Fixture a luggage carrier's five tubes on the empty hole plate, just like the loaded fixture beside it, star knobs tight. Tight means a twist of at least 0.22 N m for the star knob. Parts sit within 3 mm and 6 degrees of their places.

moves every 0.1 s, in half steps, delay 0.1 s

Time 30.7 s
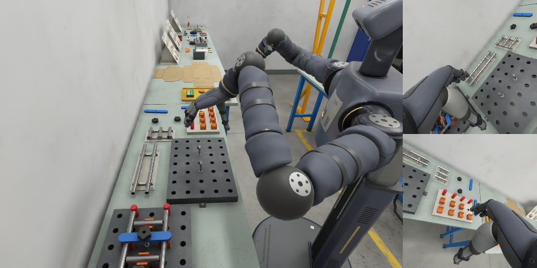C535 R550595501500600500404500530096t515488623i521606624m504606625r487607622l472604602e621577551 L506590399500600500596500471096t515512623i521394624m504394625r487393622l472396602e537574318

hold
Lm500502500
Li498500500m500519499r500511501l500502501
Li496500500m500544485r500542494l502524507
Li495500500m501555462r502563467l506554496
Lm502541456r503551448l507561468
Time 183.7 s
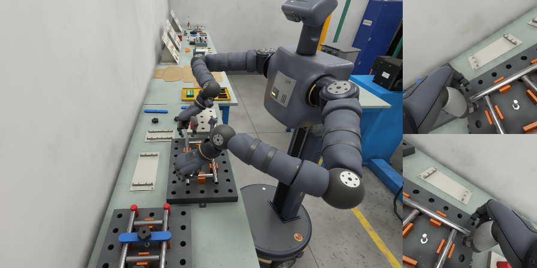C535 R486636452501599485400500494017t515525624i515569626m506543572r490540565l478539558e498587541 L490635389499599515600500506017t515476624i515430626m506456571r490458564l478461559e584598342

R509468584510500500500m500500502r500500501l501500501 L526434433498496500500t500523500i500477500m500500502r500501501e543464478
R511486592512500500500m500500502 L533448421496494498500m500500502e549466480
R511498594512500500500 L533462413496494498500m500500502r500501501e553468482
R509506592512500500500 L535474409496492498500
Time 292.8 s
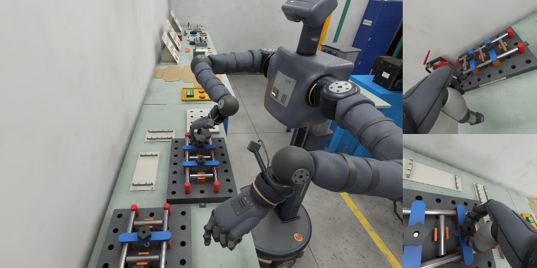C535 R499636434499600500413499549024t506528623i525566625m506566625r490543556l478541551e500576498 L516616323500600500595500531054t515500624i515406626m506457574r490460566l478461559e618582335

Rt500498500i500502500m501502500
Rt501497500i500503500m500503500
Rt501496500i500504500m500504500
Rt506493501i499507500m500506500r500498504l500500503
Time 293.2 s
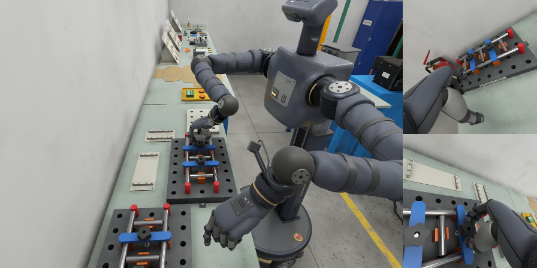C535 R499636434500600500413500550029t505525623i525568625m506569625r490543556l478541551e500576497 L516616323500600500595500531054t515500624i515406626m506457574r490460566l478461559e618582335

Rt507495501i499504500m500504500r500499504l500499503
Rt507498501r500500505l501498506
Rr500499505
R500496502t502498500i500503500m500503500r500499505l500500503
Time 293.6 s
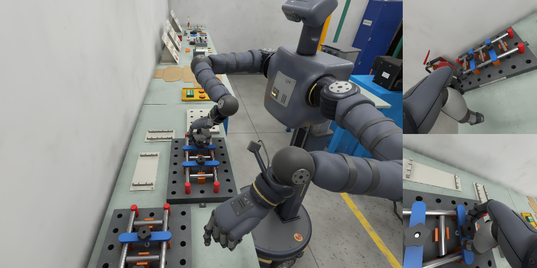C535 R499636434500600500413500550040t512519624i524574625m506574625r490541560l478540555e500576497 L516616323500600500595500531054t515500624i515406626m506457574r490460566l478461559e618582335

R500472502r500499503l500500502e502458500
R502442500t501496500i499504500m500504500r500500502l500500502e508418496
R510420500t501489500i499511500m500511500e516394499
R518408501500496500500t501481501i500518501m500518500e526386501
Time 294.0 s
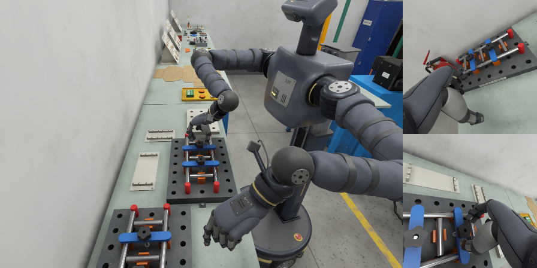C535 R499630434500600500413500550045t514517624i524577625m506577625r490540565l478540558e500567497 L516616323500600500595500531054t515500624i515406626m506457574r490460566l478461559e618582335

R532406501500488500500t500480500i500517501m500519500e536380505
R546416504500482500500i500512500e542388510
R558432506500474500500e534418513
R566450506502468498500e522452513
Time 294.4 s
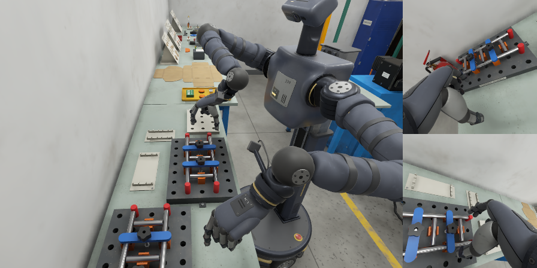C535 R506610434499600500410500543086t515496625i524597626m506597626r490540566l478539559e508543498 L516616323500600500595500531054t515500624i515406626m506457574r490460566l478461559e618582335

R566466504502466498500i500501500m500501500
R560478502500468500500
R556488504500470500500
R550492504500474498500
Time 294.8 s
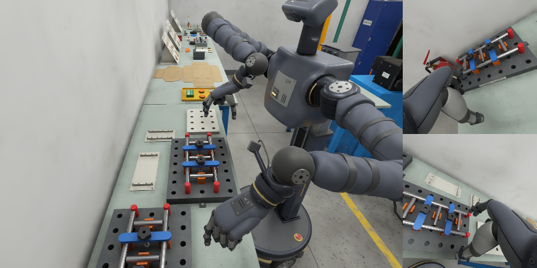C535 R520602435499600500402499520090t514495624i524599626m506599626r490540566l478539559e511535500 L516616323500600500595500531054t515500624i515406626m506457574r490460566l478461559e618582335

R538496501500480498500
R526498501500486500500
R514500501500492500500
hold
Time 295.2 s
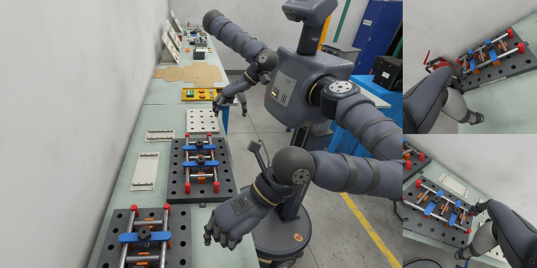C535 R528601436499600500400499504090t514495624i524599626m506599626r490540566l478539559e512533500 L516616323500600500595500531054t515500624i515406626m506457574r490460566l478461559e618582335

hold
R500500502
hold
hold
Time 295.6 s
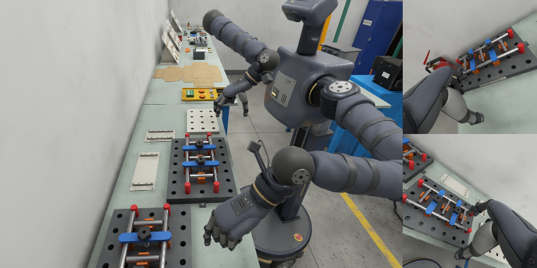C535 R529601436500600500400500503090t514495624i524599626m506599626r490540566l478539559e512533500 L516616323500600500595500531054t515500624i515406626m506457574r490460566l478461559e618582335

hold
hold
hold
hold
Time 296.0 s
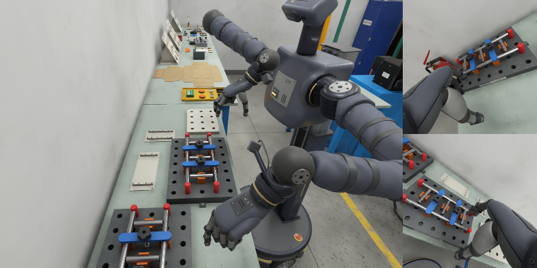C535 R529601436500600500400500503090t514495624i524599626m506599626r490540566l478539559e512533500 L516616323500600500595500531054t515500624i515406626m506457574r490460566l478461559e618582335

done
